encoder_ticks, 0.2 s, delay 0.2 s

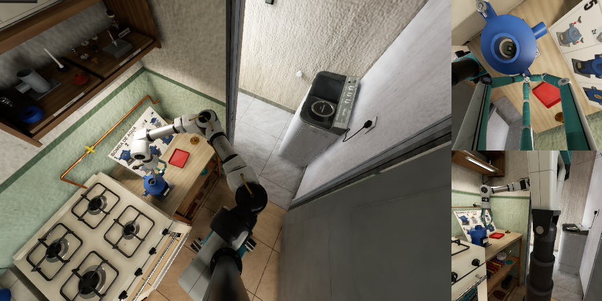R joints 88 31 -104 79 -90 76 -80, 571 -100 963, -1 -1 -100, 62 -78 0, 11, tips 0 -13 198, 11 7 199, -9 4 199. Torso joints 480. Base. Camera 18 -59 1985, 28 -36 -89, -78 -62 0
3047,2400,869,2949,1029,2909,1139,11,0,-13,198,11,7,199,-9,4,199,480,0,0,2048

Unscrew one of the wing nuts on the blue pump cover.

3052,2398,864,2954,1030,2902,571,0,0,-4,196,-3,-7,192,10,-1,192,479,0,0,2048
